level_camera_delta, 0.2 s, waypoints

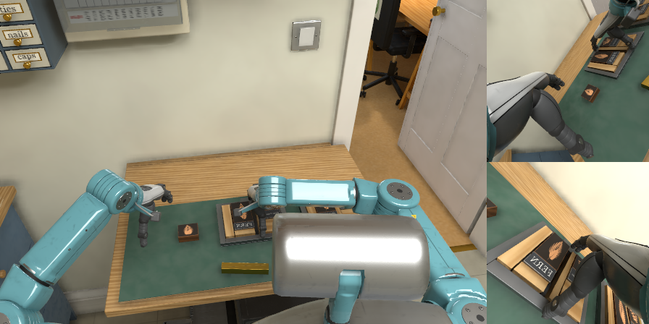R 19 810 748, 0 100 2, -18 -2 98, 96, tips 16 -24 116, 21 118 117, 4 119 117. L -228 694 630, 0 100 0, -23 0 -97, 96, tips 15 25 116, 21 -118 117, 5 -119 117. Camera 1729, -2 63 77, 100 3 0

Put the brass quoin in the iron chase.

R499486500t500500500i500500500m499501500 L500500500500498500500t500500500m500500499
